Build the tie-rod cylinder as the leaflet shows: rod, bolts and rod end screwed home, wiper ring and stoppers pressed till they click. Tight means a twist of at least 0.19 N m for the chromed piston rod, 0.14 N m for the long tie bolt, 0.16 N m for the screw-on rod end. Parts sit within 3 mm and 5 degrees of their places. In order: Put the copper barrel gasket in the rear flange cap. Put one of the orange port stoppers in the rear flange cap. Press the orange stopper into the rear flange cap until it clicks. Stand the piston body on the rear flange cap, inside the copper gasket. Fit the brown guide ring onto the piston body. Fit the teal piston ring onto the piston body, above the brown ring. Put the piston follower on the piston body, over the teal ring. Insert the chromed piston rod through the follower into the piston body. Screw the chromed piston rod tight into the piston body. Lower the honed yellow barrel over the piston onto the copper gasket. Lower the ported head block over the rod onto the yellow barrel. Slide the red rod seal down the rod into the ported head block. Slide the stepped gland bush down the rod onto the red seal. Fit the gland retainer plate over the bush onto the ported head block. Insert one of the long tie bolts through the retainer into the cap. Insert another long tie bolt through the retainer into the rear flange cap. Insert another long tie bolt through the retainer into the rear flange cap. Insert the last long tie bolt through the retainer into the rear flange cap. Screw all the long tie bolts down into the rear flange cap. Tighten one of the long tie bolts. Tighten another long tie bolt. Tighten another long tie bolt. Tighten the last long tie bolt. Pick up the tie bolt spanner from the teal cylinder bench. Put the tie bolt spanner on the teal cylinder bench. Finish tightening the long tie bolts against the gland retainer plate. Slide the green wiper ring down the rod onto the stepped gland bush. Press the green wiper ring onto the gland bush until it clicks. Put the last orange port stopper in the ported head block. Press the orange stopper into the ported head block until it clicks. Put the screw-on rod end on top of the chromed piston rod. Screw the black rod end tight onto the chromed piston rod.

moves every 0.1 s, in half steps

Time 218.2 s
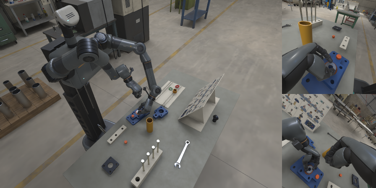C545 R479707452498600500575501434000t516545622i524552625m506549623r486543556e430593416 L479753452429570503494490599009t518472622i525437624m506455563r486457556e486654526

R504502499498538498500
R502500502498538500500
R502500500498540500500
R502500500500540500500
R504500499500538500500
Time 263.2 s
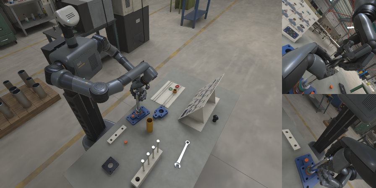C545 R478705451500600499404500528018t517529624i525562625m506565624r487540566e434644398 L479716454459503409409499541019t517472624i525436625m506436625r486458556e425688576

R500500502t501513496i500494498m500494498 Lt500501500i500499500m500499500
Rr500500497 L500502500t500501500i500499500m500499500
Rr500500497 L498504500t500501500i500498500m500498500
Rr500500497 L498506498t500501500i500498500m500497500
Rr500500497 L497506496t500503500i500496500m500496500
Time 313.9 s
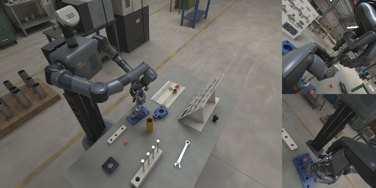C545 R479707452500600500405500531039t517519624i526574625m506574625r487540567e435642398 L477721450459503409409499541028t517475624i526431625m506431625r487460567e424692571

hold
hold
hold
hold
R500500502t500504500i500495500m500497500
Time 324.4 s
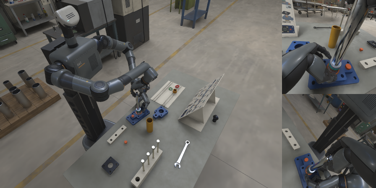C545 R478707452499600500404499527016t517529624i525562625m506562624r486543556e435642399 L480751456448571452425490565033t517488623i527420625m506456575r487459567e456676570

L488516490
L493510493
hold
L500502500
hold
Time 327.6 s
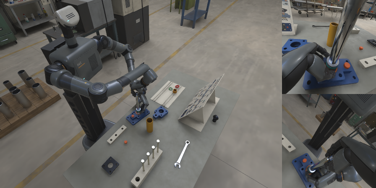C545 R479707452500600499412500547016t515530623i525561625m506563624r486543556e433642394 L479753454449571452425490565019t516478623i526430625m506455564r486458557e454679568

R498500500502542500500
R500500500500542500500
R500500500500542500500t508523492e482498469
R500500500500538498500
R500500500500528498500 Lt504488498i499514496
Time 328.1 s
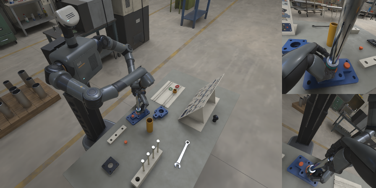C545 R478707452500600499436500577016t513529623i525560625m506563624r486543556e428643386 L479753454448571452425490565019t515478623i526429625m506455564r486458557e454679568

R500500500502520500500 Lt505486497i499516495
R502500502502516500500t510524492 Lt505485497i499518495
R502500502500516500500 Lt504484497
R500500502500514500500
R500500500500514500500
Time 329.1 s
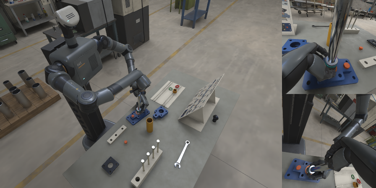C545 R478707453500600500460500592000t521543620i524555623m506553620r486543556e424642379 L478753453448571452425490565018t518477624i526429625m506455564r486458557e454679568

R502500498500514500500t497499501i500497500m500503503
Rt498500500m500500501
Rt499502500m500498500
Ri500496499m500497499
hold
Rt500503499
hold
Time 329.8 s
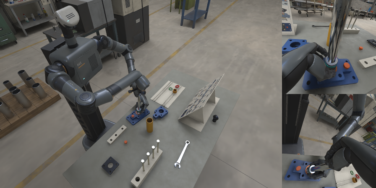C545 R478707452499600500465500594000t518542622i524553624m506555623r486543556e423641378 L478753453448571452425490565018t518477624i526429625m506455564r486458557e454679568

Rt500504499
R500500500
hold
Ri500496499m500497500 Lt500485496
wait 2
Rt499500500i500499500m500501500r500499501
Rt499489501i501510501m500511501r500499505
Rt499478502i502521501m500521501r500499507
Rt499476502i502518500m500521501r500500507
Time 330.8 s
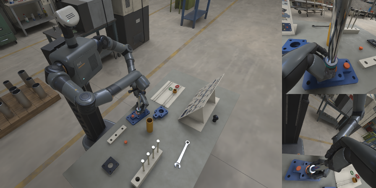C545 R478707452500600500466500594014t517532623i525562625m506564624r487542560e422641378 L478753453448571452425490565018t517477623i526430625m506455564r486458557e454679568

Rt499482501i502516500m500517500r500499505
Rt500492500m500507500r500499504
Rm500502500
Rm500499500r500499502
hold
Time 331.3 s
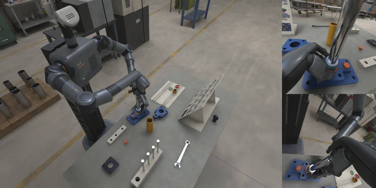C545 R478707452500600500466500594046t517516624i526578625m506579625r487541566e422641378 L478753453449571452425490565018t516477623i526430625m506455564r486458557e454680568

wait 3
Lt503485497
hold
hold
R500512500
R500522500
R500530502 L502498502
R500532502
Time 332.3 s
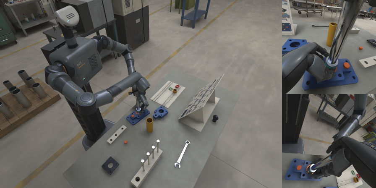C545 R478710452500600500466500594046t517516624i526578625m506578625r487540567e423644378 L478753453449571452425490565018t516478623i526430625m506455564r486458557e454680568

R500526502 L500498502
R500516502
R500508502
Lt504484497
hold
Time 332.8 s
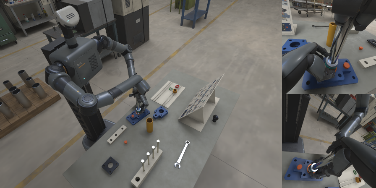C545 R478715452499600500465500594046t517516624i526578625m506578625r487540567e423646379 L478753453449571452425490565018t516477623i526430625m506455564r486458557e454680568

hold
hold
hold
R498498500
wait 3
Rt500505500i499494500m500495500
hold
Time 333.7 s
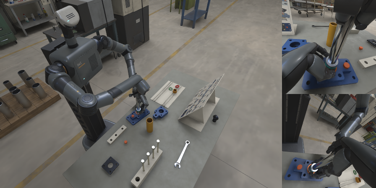C545 R478715452499600500466500594041t517518624i526575625m506576625r487540567e423646379 L478753453449571452425490565018t516477623i526430625m506455564r486458557e454680568

Rt500505500i499494500m500495500
Rt500504500i499493500m500495500
Rt500504500i499493500m500495500
Rt500504500i499493500m500495500
Rt500504500i499493499m500495500
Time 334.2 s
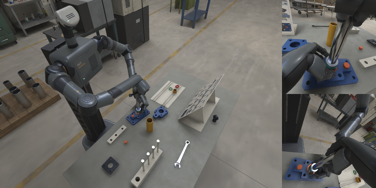C545 R478715452499600500466500594026t517524624i525565625m506568625r487540567e423646379 L478753453449571452425490565018t516477623i526430625m506455564r486458557e454680568

Rt500505500i499493499m500495500
Rt500505500i500496500m500495500
Rt500505500i500499500m500495500
Rt500499500m500495500
Rt500504499i500496499m500498499
Rt501512497i499492498m500496498r500500497
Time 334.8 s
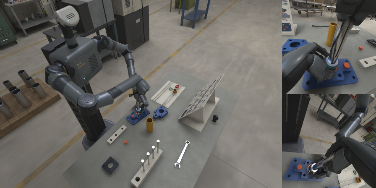C545 R478715452499600500465500594020t517526624i525562625m506563625r487540567e423646379 L478753453449571452425490565018t516477623i526430625m506455564r486458557e454680568

Rt501517495i499491497m500495497
Rr500500497
Ri499491497m500494497r500500497 Lt504484496
Rt502514496m500493497r500500497
Rr500500497
hold
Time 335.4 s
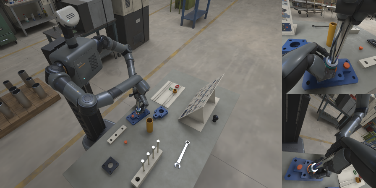C545 R478715452499600500466500594017t516529623i525561625m506563624r487540562e423646379 L478753453449571452425490565018t517477623i526430625m506455564r486458557e454680568

Rr500500497
hold
hold
R500498502500510500500r500501498
R500498502500520500500
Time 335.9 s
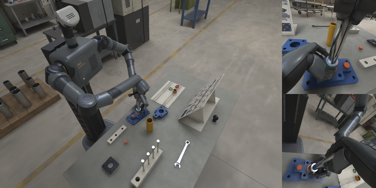C545 R478715452499600500470500595017t516528623i525561625m506563624r487541558e422646378 L478753453449571452425490565018t517477623i526430625m506455564r486458557e454680568

R500500500500524500500e489488486
R498500500500524498500t503517495i499491497m500492497r500501499
R498498502498522498500t504519495i499490497m500491497r500502499
R500500502500522500500t505520494m500490496
R502500502500524500500
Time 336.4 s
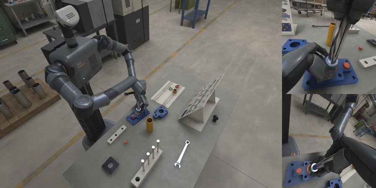C545 R478715453500600500489500599016t515529623i525559625m506563625r486543556e419643375 L478753453449571452425490565018t517477623i526430625m506455564r486458557e454679568

R500500500500522500500t505520494
R500500500500514500500
hold
hold
hold
R500500500500510500500
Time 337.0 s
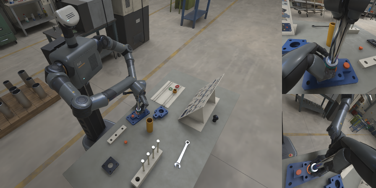C545 R478715453500600500500500600016t515529623i525558624m506563625r486543556e418643373 L478753453449571452425490565018t517477623i526430625m506455564r486458557e454679568

R500500500500520500500
R500500500500524500500
R500500502500522500500
R500500502500514500500m500488495
hold
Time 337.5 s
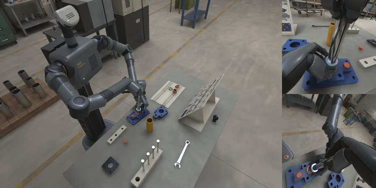C545 R478715453499600500517500599013t518530623i524556624m506564625r486543556e415641371 L478753453449571452425490565018t517477623i526430625m506455564r486458557e454679568

hold
R500500500500510498500e500488498
R498500502500520498500t500516495i500496499
R498500502500522500500
R498500502500522500500
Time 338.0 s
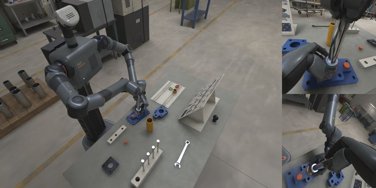C545 R478715453499600500528500596011t519532623i524554624m506563624r486543556e414639370 L478753453449571452425490565018t517477623i526430625m506455564r486458557e454679568

R500500502500524500500
R498500502500524500500t500517494i500498499m500487494
R500500502500524498500t499518494i500498499m500486494
R502500502500522498500
R502500500500514498500t498516495
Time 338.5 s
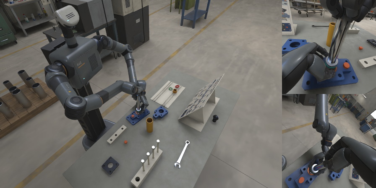C545 R478715454499600500546500589007t520533623i524552623m506563624r486543556e413638368 L478753453449571452425490565018t517477623i526430625m506455564r486458557e454679568

R502500500 Lt505485497i498518495
Rt498515495i500496499m500487495
R502500500
Rt498512496i500498499m500490496
Rt499504499i500501500m500497499
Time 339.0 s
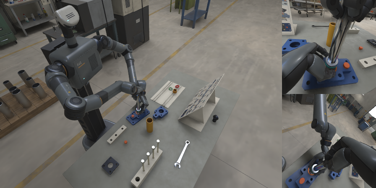C545 R478715454499600500550500587007t519533623i524549622m506562625r486543556e412639368 L478753453449571452425490565018t517477623i526430625m506455564r486458557e454679568

Rt500499500i500503501m500501500
Rt500499500i500503501m500501500
Rt500499500i500504501m500502500
Rt499498500i500504500m500502500
Rt499495500i501509501m500506500r500499502
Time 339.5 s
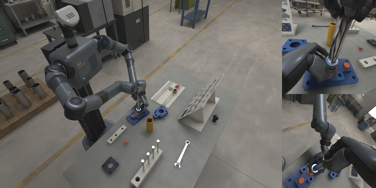C545 R478715454499600500550500587013t520530623i524554623m506565625r486543556e412639368 L478753453449571452425490565018t518477623i526430625m506455564r486458557e454679568

Rt497488500i502520501m500511500
Rt497481499i502524501m500515500r500499506
Rt498486500i502519501m500512500r500499506
Rt499493500m500506500r500499506
Rr500499504
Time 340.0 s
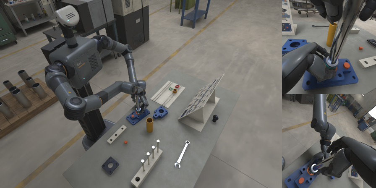C545 R478715454500600500550500587052t517512623i527580625m506581625r487541563e412639368 L478753453449571452425490565018t518478624i526430625m506455564r486458557e454679568

Rr500499503
hold
Lt502484496
hold
R500496500
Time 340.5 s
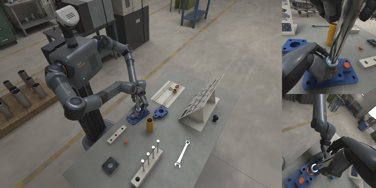C545 R478715454500600500550500587052t517512623i527581625m506581625r487540566e412639368 L478753453449571452425490565018t517477623i526430625m506455564r486458557e454679568

R504482497498500498500
R507468495
R506470497503502504500e502474500
R504478499508506511500
R506486497512510518500
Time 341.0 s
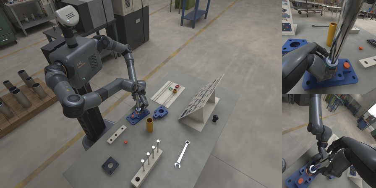C545 R479708453495600503553500585052t517512623i527581625m506581625r487540566e412634367 L478753453449571452425490565018t517477623i526430625m506455564r486458557e454679568

R506492497515510526500
R504496497518512527500
R504496497519512527500
R504498497519512525500
R504500497521512524500
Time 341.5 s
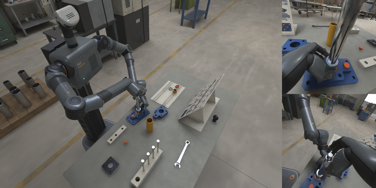C545 R479707452472594522562500579052t517512623i527581625m506581625r487540566e413638368 L478753453449571452425490565018t517477623i526430625m506455564r486458557e453679568

R504502497521512524500
R504502497521512524500
R504502497521512524500
R504504497521512522500
R503504495523512522500e496524503
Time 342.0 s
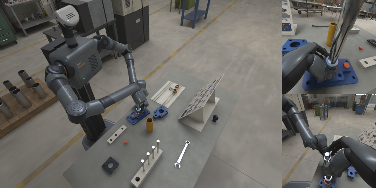C545 R480707452458581541569500572052t517512623i527581625m506581625r487540566e412647369 L478753453449571452425490565018t517477623i526430625m506455564r486458557e453679568

R501504496523512522500
R502504498523512522500
R502504498525512522500
R501504496524512520500
R500506498524512520500
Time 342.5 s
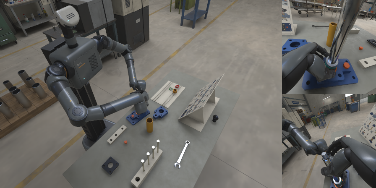C545 R480708452449559563577500563052t517512623i527581625m506581625r487540566e410656370 L478753453449571452425490565018t517477623i526430625m506455564r486458557e453680568

R500506498526512519500
R500506498526512519500
R498506498526512517500
R498504500528512517500e476552515
R498504500528512517500e473560519
